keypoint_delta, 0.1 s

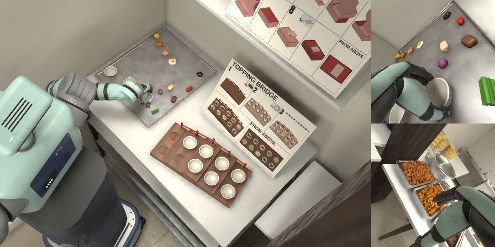R -176 1164 98, 0 100 0, 90 0 -44, 81, tips 13 -10 103, 18 89 104, 3 89 105. L -127 1422 884, 0 100 0, -38 0 -92, 48, tips 13 -11 105, 18 -71 106, 3 -71 105. Base. Camera 1448, 3 88 47, 100 -3 0

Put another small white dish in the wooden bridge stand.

R500500500 L500499500506500515494500486t501489499i500507500m501505500
